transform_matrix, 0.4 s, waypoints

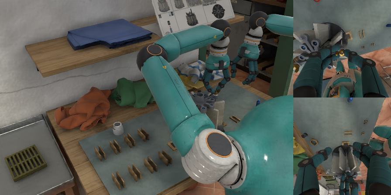R 428 -252 193, 0 26 -97, -100 0 0, 53, tips 0 -36 145, 12 35 146, -12 35 146. L 413 -100 201, 0 0 -100, -38 -93 0, 9, tips 0 13 145, 12 -14 146, -12 -13 146. Base. Camera -257 574 753, 74 -41 -53, -51 -86 -6
right matrix: -0.001 -1.000 -0.001 0.428 -0.966 0.001 0.259 -0.252 -0.259 0.001 -0.966 0.193; gripper: 0.053; thumb: 0.000 -0.036 0.145; index: 0.012 0.035 0.146; middle: -0.012 0.035 0.146
left matrix: 0.925 -0.379 0.002 0.413 -0.379 -0.925 -0.001 -0.100 0.002 0.000 -1.000 0.201; gripper: 0.009; thumb: 0.000 0.013 0.145; index: 0.012 -0.014 0.146; middle: -0.012 -0.013 0.146
base: 0.000 0.000 0.000

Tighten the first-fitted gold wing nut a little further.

right gripper: 0.054; index: 0.012 0.036 0.146
left matrix: 0.846 -0.533 0.001 0.413 -0.533 -0.846 -0.001 -0.101 0.002 0.000 -1.000 0.201; gripper: 0.011; thumb: 0.000 0.014 0.146; index: 0.012 -0.013 0.146; middle: -0.012 -0.014 0.146
